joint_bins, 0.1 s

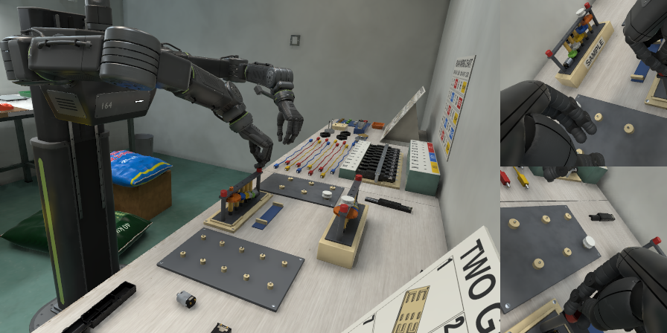R joints 95 8 -108 98 -126 62 -98, 501 101 92, 0 0 -100, 93 37 0, 0, tips 13 50 98, 21 38 103, 4 33 100, -8 36 47, -18 35 43. L joints 82 68 -84 108 90 -52 8, 517 242 139, -8 -12 -99, -84 54 0, 18, tips 13 -24 104, 20 -55 106, 5 -55 105, -8 -34 55, -18 -33 50. Torso joints 656. Base. Camera 829 -677 377, -39 86 -33, 90 43 6

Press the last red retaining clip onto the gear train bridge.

129 128 129 129 129 129 128 0 128 128 128 128 128 128 128 128 128 128 128 128 128 128 128 128 128 128 128 128 128 128 57 128 128 128 128 128 128 128 128 128 128 128 128 128 128 128 128 128 128 128
